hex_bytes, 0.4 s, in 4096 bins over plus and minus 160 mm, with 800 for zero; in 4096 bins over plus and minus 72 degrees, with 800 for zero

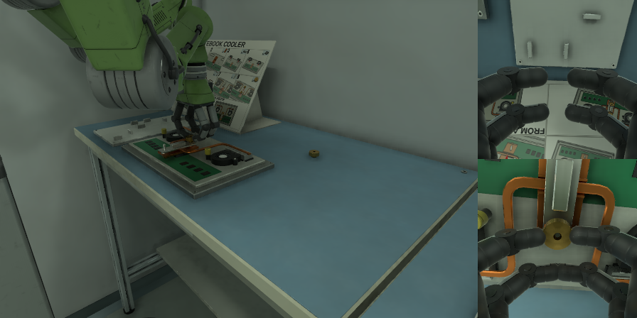R -108 247 722, -2 100 0, -74 -1 67, 18, tips 18 -17 130, 18 18 131, -18 5 129, -18 -5 129. L -185 178 1027, 0 100 0, -66 0 75, 15, tips 18 15 130, 18 -16 131, -18 -15 130, -18 15 130. Base. Camera 283, 0 39 92, 100 1 0

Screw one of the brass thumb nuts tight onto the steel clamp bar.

85674A7FE8797FCDAAF8A800800800800800800800800800800800800800800800800800800E10800800800800800800800800800800800800800800800
